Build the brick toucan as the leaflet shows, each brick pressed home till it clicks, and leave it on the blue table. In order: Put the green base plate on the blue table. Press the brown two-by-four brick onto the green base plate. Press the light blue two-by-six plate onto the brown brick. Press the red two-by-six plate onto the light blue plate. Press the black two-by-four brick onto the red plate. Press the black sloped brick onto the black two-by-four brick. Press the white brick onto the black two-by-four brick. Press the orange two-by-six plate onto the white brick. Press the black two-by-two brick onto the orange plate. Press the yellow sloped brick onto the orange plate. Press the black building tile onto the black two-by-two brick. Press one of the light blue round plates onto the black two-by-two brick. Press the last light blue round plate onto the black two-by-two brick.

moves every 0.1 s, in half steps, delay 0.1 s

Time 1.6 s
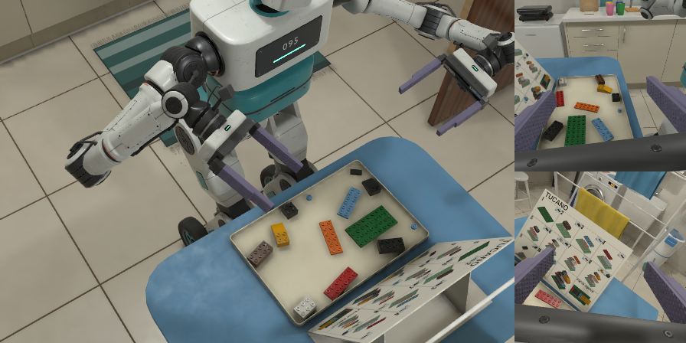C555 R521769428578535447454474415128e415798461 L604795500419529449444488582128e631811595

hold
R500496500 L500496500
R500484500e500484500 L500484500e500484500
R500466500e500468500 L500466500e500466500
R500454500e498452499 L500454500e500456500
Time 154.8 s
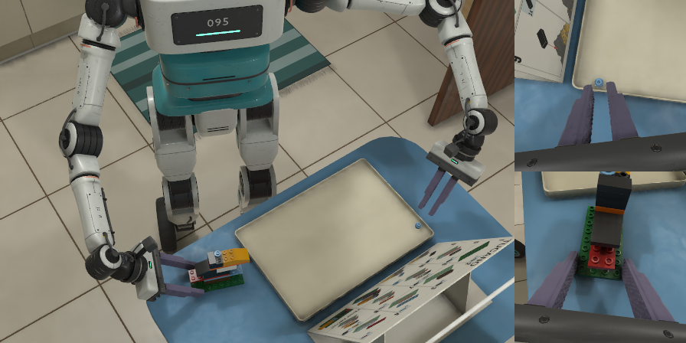C555 R474865423571568517524500403063e405805482 L617854467468587463424500565019e617764557

L481530475
L488526480
L493526492
L497518496498500499493
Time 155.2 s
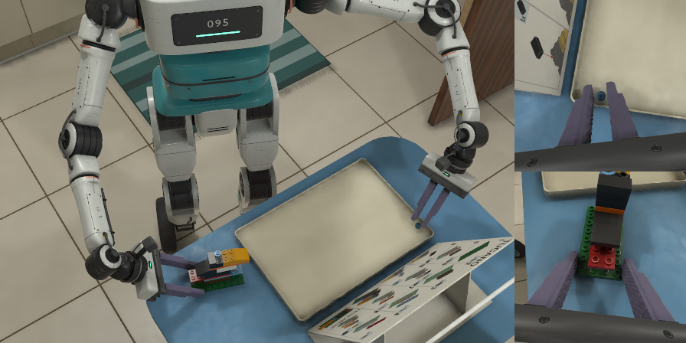C555 R474865423571568517524500403063e405806482 L613861462469588463423500564019e616767550

L501510498
L501504498500500500500
hold
hold
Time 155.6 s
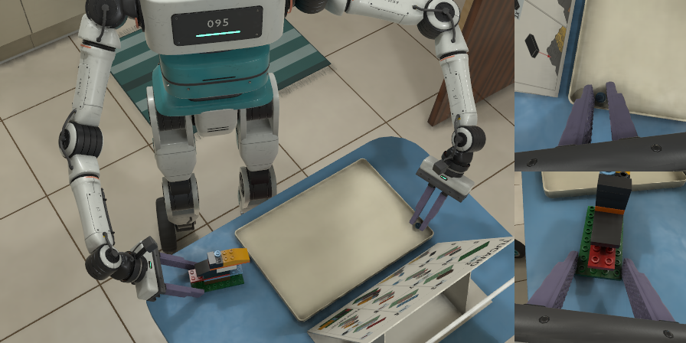C555 R474865423571568517524500403063e405806482 L613862461469588463423500564012e616767550

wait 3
L501502498
L501506498
L500506500
L499506502
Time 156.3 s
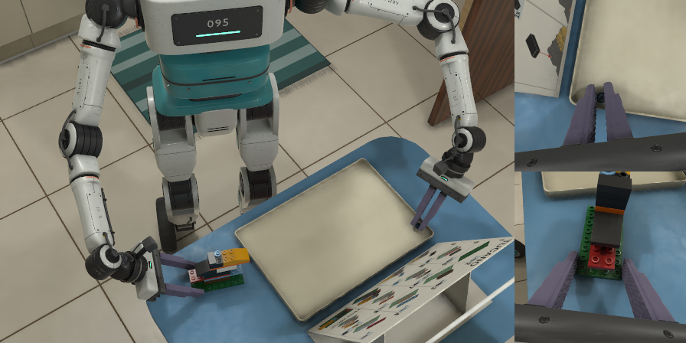C555 R474865423571568517524500403063e405806482 L613863461469588463423500564012e616768549

hold
hold
L499506502502500501497
hold
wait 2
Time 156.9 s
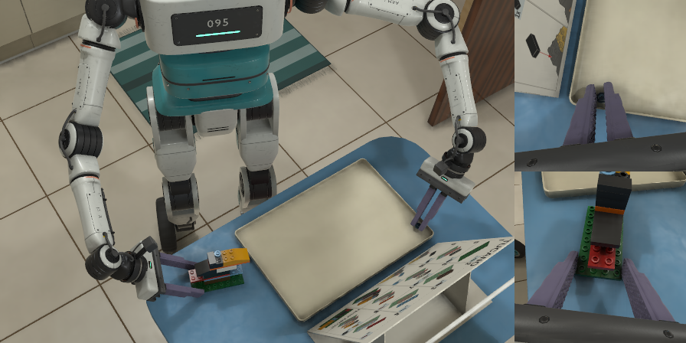C555 R474865423571568517524500403063e405806482 L613863461469587463423500564012e616768549

L499508502500500500497
hold
hold
hold
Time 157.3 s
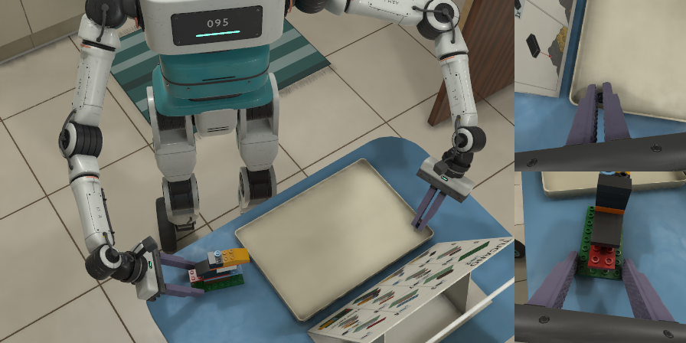C555 R474865423571568517524500403063e405806482 L613863461469587462423501564009e616768550

L497488501
L491470500
L467454490
L441450484
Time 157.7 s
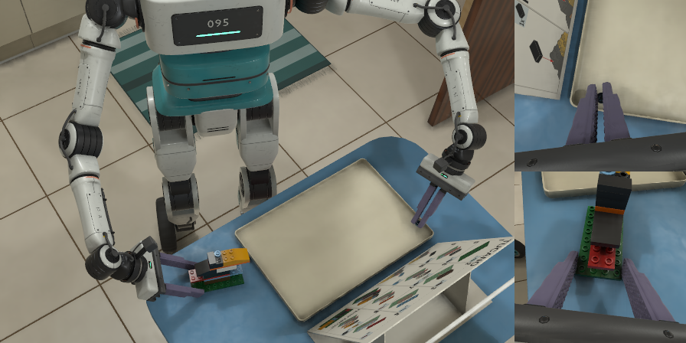C555 R474865423571568517524500403063e405806482 L611858461469587463423500564009e616766551

L421458478500496500500
L410470474500494500500
L404478472502494501500
L403482471502494501500
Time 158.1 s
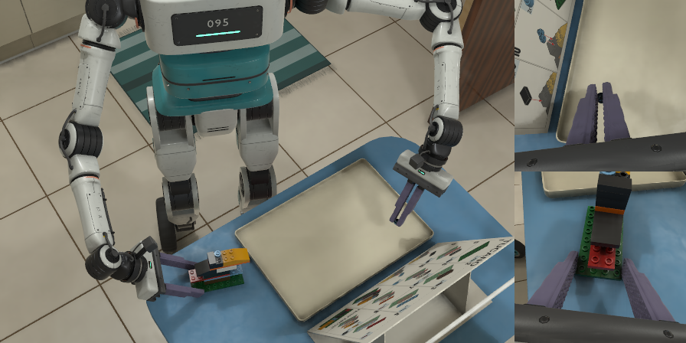C555 R474865423571568517524500403063e405806482 L593850456471588462421501562009e617764552

L400484472500494500500e495494466
L402482473499492502500
L403482471499492502500
L402484473500494500500
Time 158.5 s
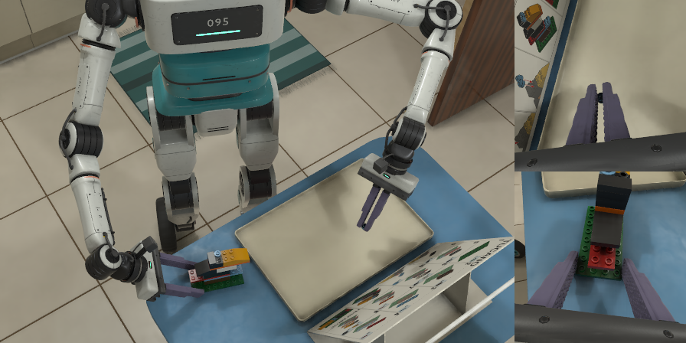C555 R474865423571568517524500403063e406805482 L569846449473588460418501557009e615763542

L402482473500494500500
L403482471501492503500e475502434
L403484471501492503500e469500428
L404484474500492500500e465500428
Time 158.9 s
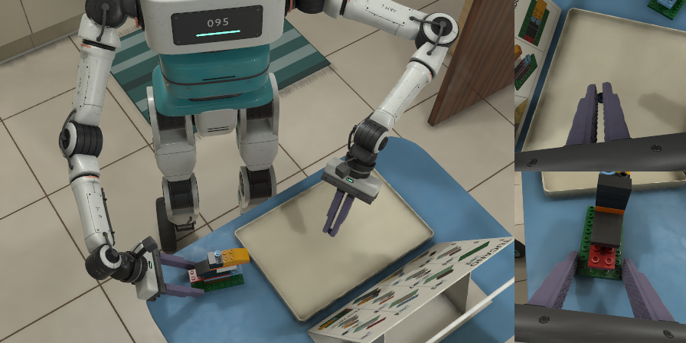C555 R474865423571568517524500403063e405805482 L550842443474588459415500553009e611764531

L404484474500492500500
L402484473500494500500
L403482471500494500500
L403482471499492502500
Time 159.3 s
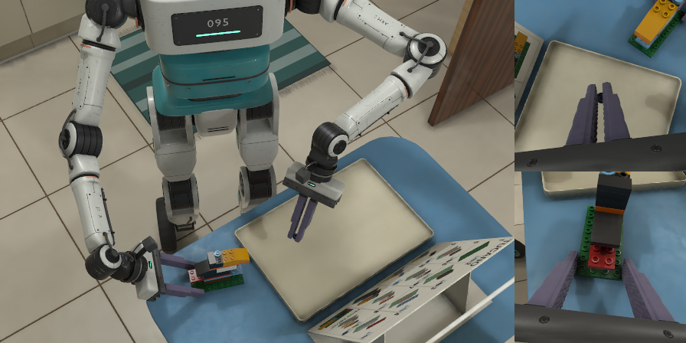C555 R474865423571568517524500403063e405806482 L526838437477588458412500548009e599765511

L404484472499492502500
L404484474500494500500e424494432
L403484471498494499500
L404486469498494499500
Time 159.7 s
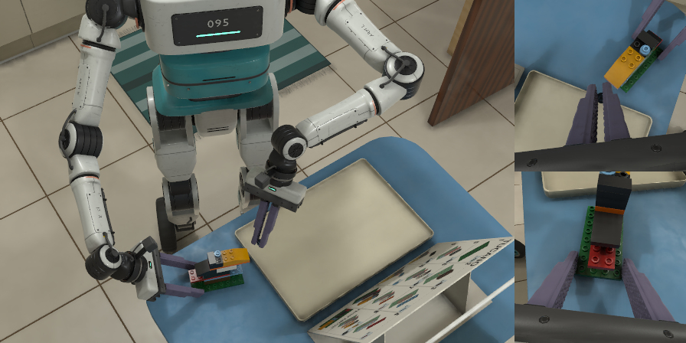C555 R474865423571568517524500403063e405806482 L507835431479588457410500544009e587765500

L410490466500494500500
L421498465
L446508470
L471512474
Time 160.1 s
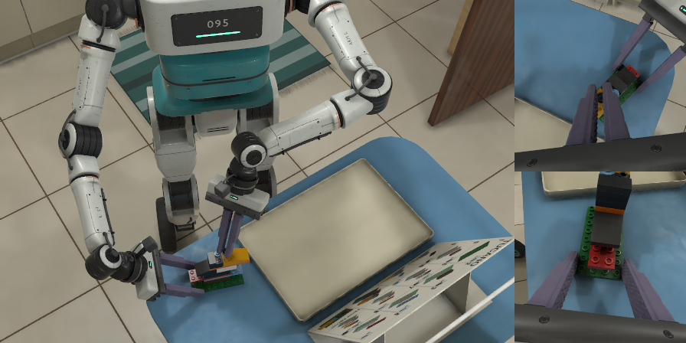C555 R474865423571568517524500403063e405806482 L488833424481588456409501541009e569765489

L490510484
L498506495499500502500
L500502500
L500500500
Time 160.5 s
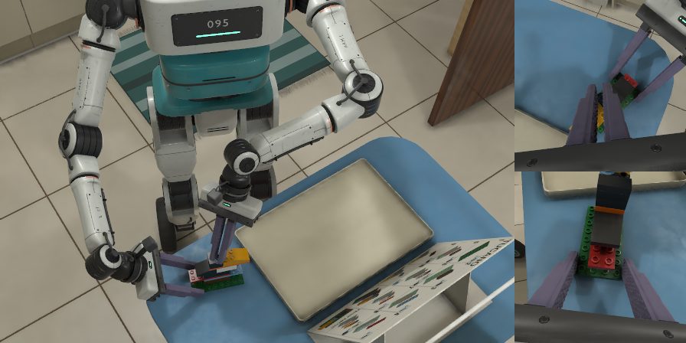C555 R474865423571568517524500403063e405806482 L486835421481588456409500541009e564767488

hold
L502504501
L502508505
L499512506
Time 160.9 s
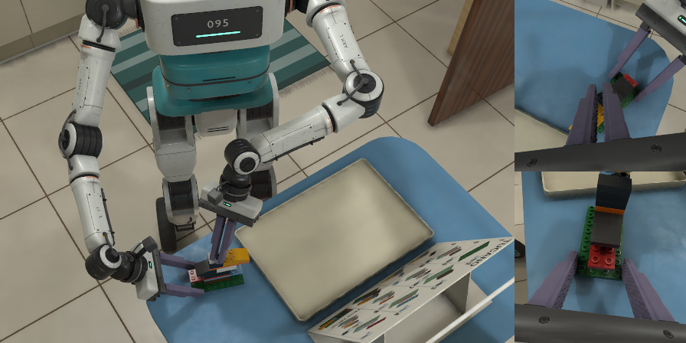C555 R474865423571568517524500403063e405806482 L486835422480588456409500541009e564767488

L497512505
L498508499
L501508494500500500500
L504510497
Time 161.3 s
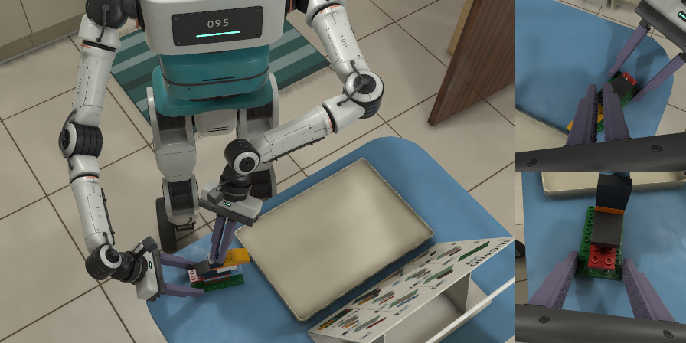C555 R474865423571568517524500403063e405806482 L486836422480587455409500541009e564768488

L505510503
L501510503
L496510500
L497512501
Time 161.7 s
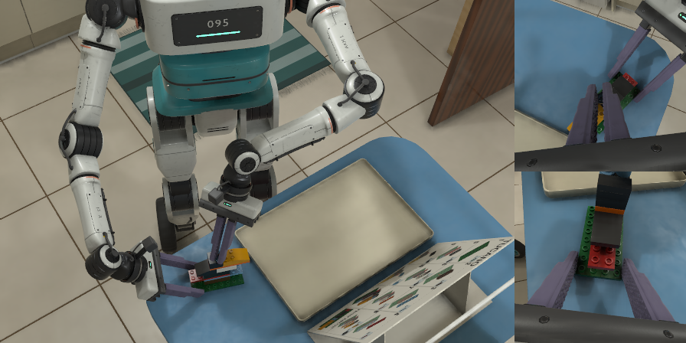C555 R474865423571568517524500403063e405806482 L486836422480587455409500540009e565768488

L501514503
L503518504503500499500
L502524505
L504524506
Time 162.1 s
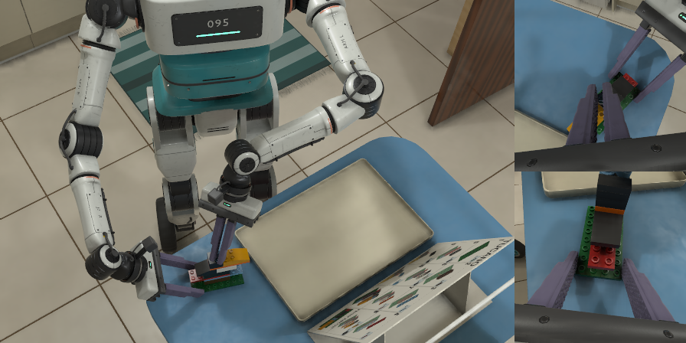C555 R474865423571568517524500403063e405806482 L486837422480587455409500540009e564768488

L504524506
hold
hold
L503510504
L504496502
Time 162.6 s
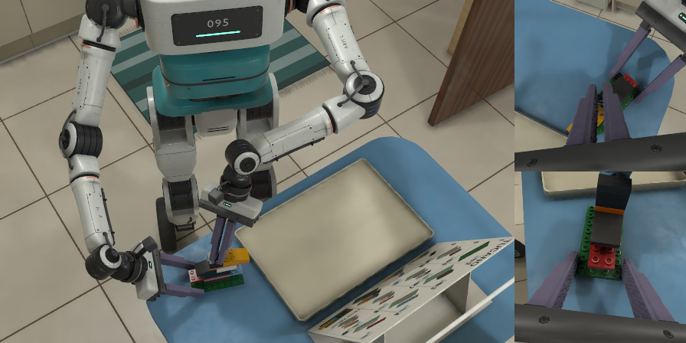C555 R474865423571568517524500403063e405806482 L486837422480587454409500540009e565768488

L504494500503500499500
hold
L501502498
L499506497
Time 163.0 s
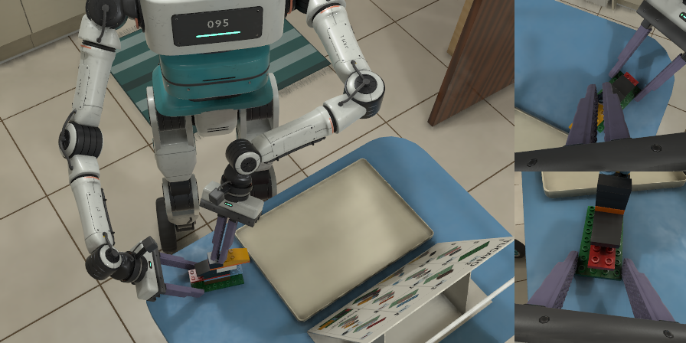C555 R474865423571568517524500403063e405806482 L487836422480587456409500540009e565768488

L500508500
L500506500
L499504502
L496506503
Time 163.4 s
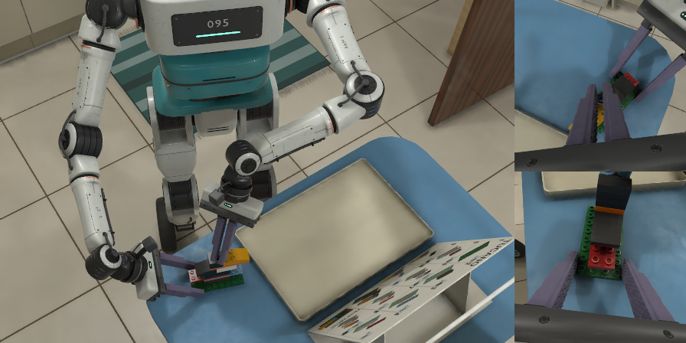C555 R474865423571568517524500403063e405806482 L486837422480587455409500540009e565768488

L495506502
L495506502
L497508501
L501508503
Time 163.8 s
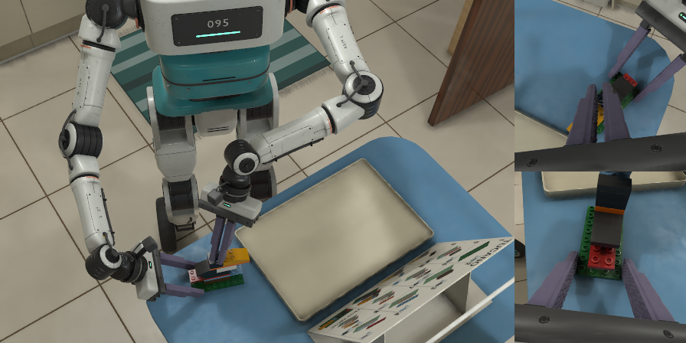C555 R474865423571568517524500403063e405806482 L486837422480587455409500540009e564768488

L502510501
L501512503
L503518504
L502524505504500497500e496502500
Le494500499
hold
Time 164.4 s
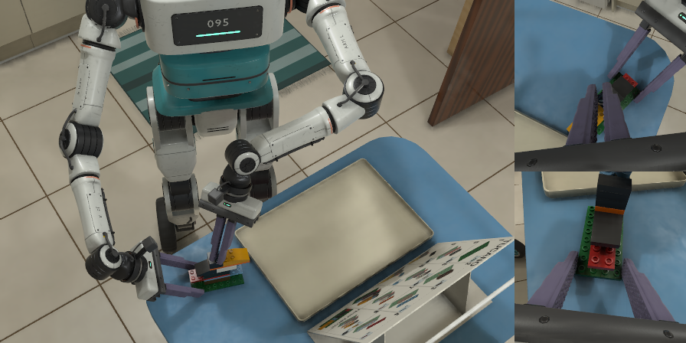C555 R474865423571568517524500403063e406806482 L486837422480587455409500541009e564768488

hold
L502510501
L504496497503500499500
L504494496
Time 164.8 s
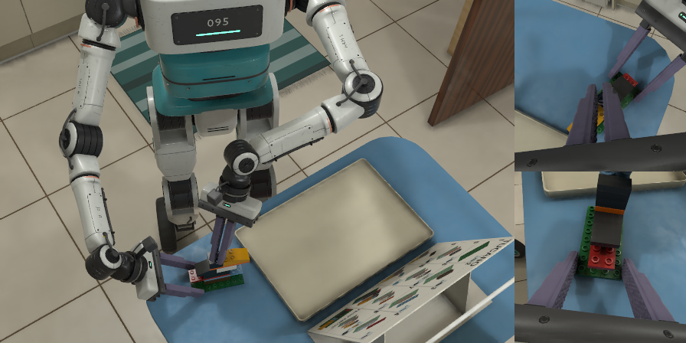C555 R474865423571568517524500403063e406805482 L486837422481587455409500541009e564767488

L505496494
L503502495
L501506498
L500508500
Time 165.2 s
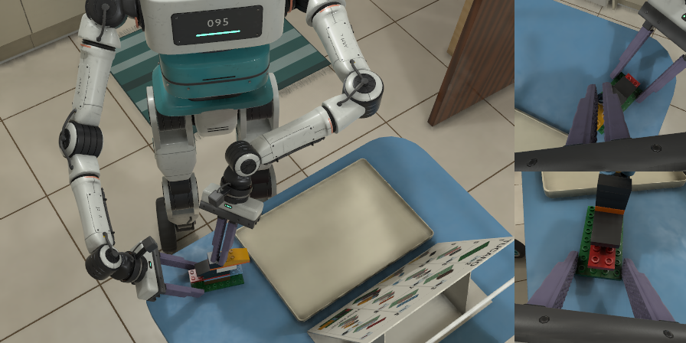C555 R474865423571568517524500403063e405805482 L487836421481588456409500541009e564767488

L500508500
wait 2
L497504501
L496504500
L496504500
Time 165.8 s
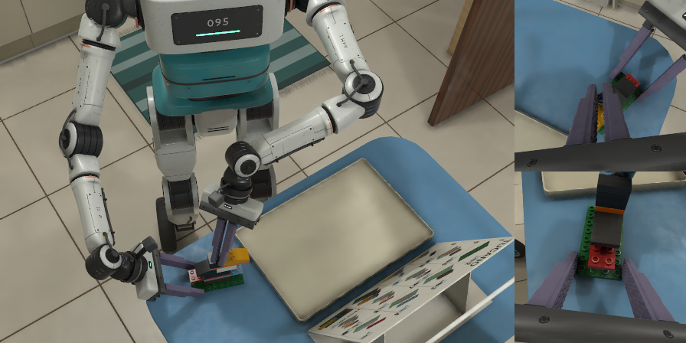C555 R474865423571568517524500403063e405805482 L486837421481587455409500541009e564767488

L497504501
L496504503
hold
L497504505
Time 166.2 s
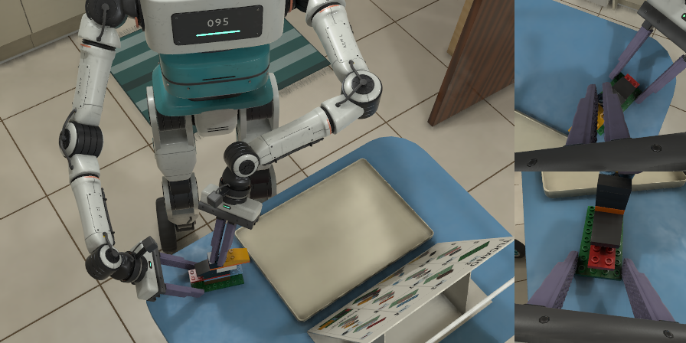C555 R474865423571568517524500403063e405805482 L486837421481587455408501540009e563767488

L497506505
hold
L498506504
L499506502502500501500
L501508503
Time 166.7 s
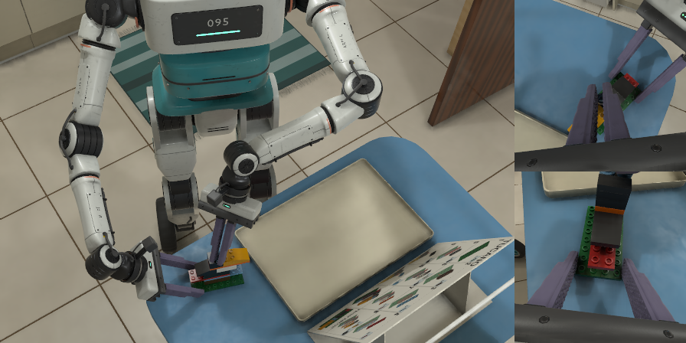C555 R474865423571568517524500403063e405805482 L486837422481587455408501540009e564768488

L501514503
L502520505503500499500
L502522505
hold
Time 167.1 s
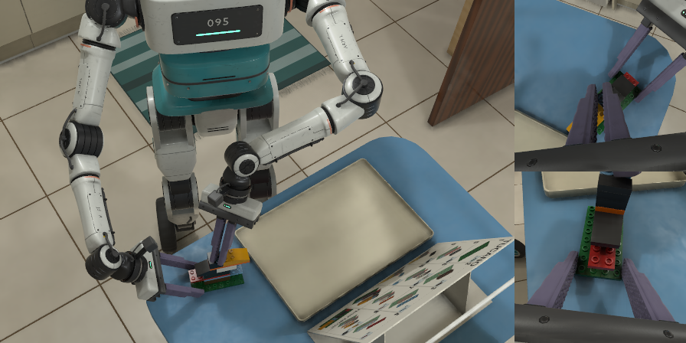C555 R474865423571568518524500403063e406805482 L486838422481587455408500540009e564768488

L501514503
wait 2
R500502500 L500508500503500499509
R500500500500500500518 L500502500502500501500
L500500500
L500500500500500500500
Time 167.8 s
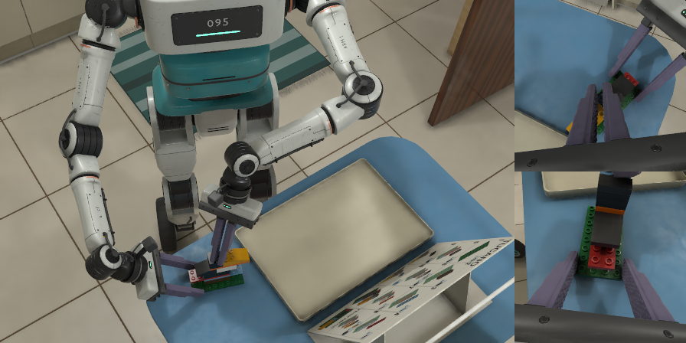C555 R474865423571568518524500403063e405805482 L486838422480587455408500540009e564768488

hold
hold
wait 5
R498498499 L500498500
R490488497 L503490508
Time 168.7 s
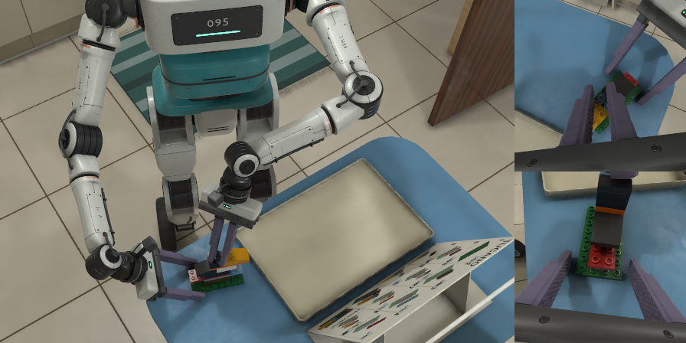C555 R474865423571568518524500403081e405805482 L486838422481587455408500540018e564768488

R479476496 L509478518500500500523
R464456495 L516462535
R453438496 L520448548
R445426501 L524442559
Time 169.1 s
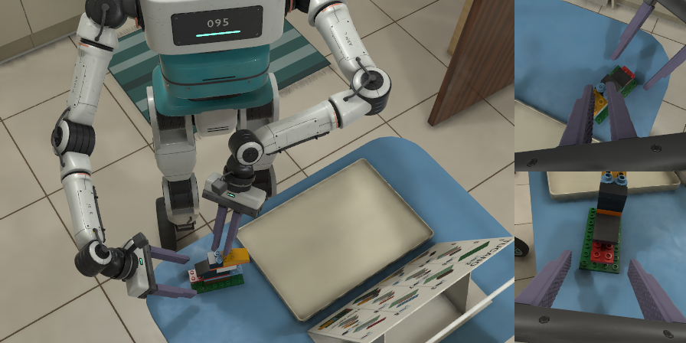C555 R468857422571568517524500403081e401804482 L489832428480587455408500540018e568766489

R443424507 L527444565
R447426511 L528450568
R453432512 L525454562e539466520
R465448511 L519466546
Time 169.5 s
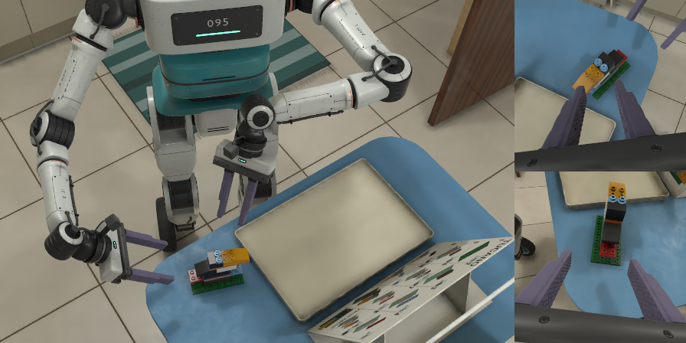C555 R456841424571568517524500403081e390800484 L494820442480587455409500540041e578759494

R476466508 L513480531
R489484504 L506490514
L502498505
R500500500
